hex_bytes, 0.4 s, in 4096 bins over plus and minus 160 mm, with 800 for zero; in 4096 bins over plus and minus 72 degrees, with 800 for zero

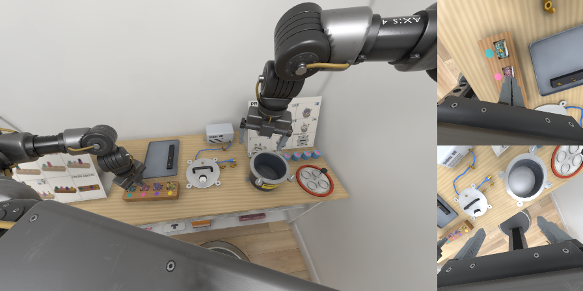R 133 356 308, 0 100 0, 97 0 -25, 110. L -354 616 292, -1 100 5, 43 -4 90, 1. Base. Camera 1490, 0 77 64, 100 0 0

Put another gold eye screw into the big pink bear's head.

8008008008008008000007FE7F57FF7F77FCA05FFF800800800
